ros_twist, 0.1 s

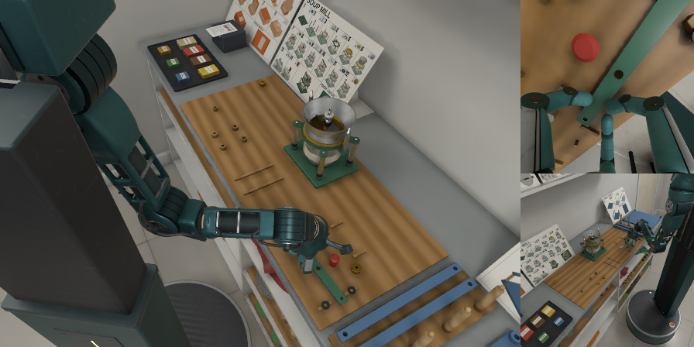R 113 -383 20, 6 5 -100, -70 72 -1, 21, tips 0 -32 137, 6 4 135, -15 9 134. Base. Camera -348 -338 864, 65 8 -76, 13 -99 0

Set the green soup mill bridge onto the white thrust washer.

twist: {linear: {x: 0.001, y: 0.004, z: -0.001}, angular: {x: 0.00, y: 0.00, z: 0.00}}
gripper: {position: 0.007}
thumb: {thumb_x: 0.000, thumb_y: 0.000, thumb_z: 0.000}
index: {index_x: 0.000, index_y: 0.000, index_z: 0.000}
middle: {middle_x: 0.000, middle_y: 0.000, middle_z: 0.000}
cmd_vel: {linear: {x: 0.000, y: 0.000}, angular: {z: 0.00}}
